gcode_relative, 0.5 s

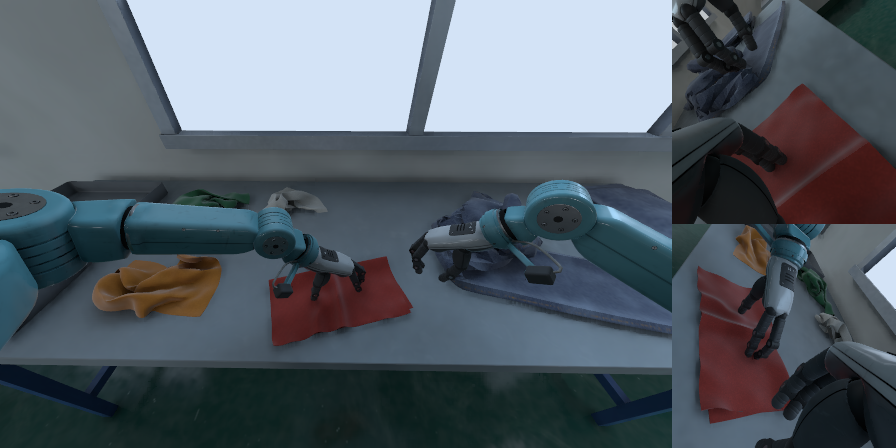R 489 -198 94, 2 3 -100, 50 86 4, 31, tips 15 24 124, 21 70 126, 4 70 125. L 495 -2 15, 1 -1 -100, -26 96 -1, 91, tips 14 5 125, 21 -99 126, 4 -103 125. Base. Head 0 40. Camera 198 0 466, 77 0 -64, 0 -100 0

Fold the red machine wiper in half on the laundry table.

T1 G91 G1 X0.0 Y0.0 Z0.0 A0.0 B0.0 C0.0 S30.9
T2 G91 G1 X-0.8 Y-0.6 Z0.5 A0.0 B0.0 C0.0 S45.4
T2 M100 (thumb) 1.2 -24.1 -1.1
T2 M100 (index) -0.1 16.2 0.5
T2 M100 (middle) 0.1 9.6 -0.2
